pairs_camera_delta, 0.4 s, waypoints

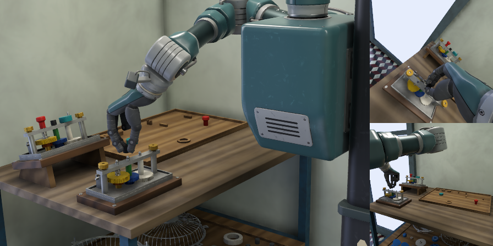R -126 49 1331, 3 96 27, -86 -12 50, 6, tips 15 36 125, 24 57 125, 7 57 125, -10 41 59, -21 41 54. Camera 518, -3 -96 -27

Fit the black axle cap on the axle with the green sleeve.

position x=-1 y=+2 z=+0 rotation rx=+0.0 ry=+0.3 rz=+0.0 grip=-6 thumb thumb_x=+1 thumb_y=+7 thumb_z=-2 index index_x=+0 index_y=-3 index_z=-1 middle middle_x=+0 middle_y=-3 middle_z=-1 ring ring_x=+1 ring_y=+0 ring_z=+1 little little_x=+1 little_y=-1 little_z=+1
